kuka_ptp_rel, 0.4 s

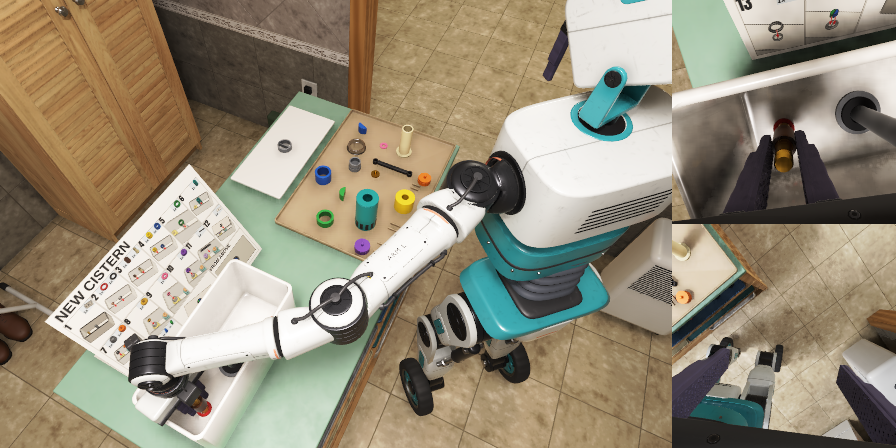R joints 123 48 -85 115 123 -106 73, 336 -191 1179, 0 0 -100, 0 -100 0, 128. L joints 99 120 -104 37 -89 83 -41, -65 818 900, 0 0 -100, 67 -75 0, 27. Torso joints 398. Base. Camera -344 604 1849, 53 -16 -83, -30 -96 0

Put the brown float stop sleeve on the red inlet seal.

L: PTP_REL {A1 5.96, A2 -0.46, A3 -3.72, A4 -2.45, A5 -2.60, A6 -1.34, A7 -1.21}
L: GRIP(0.5)
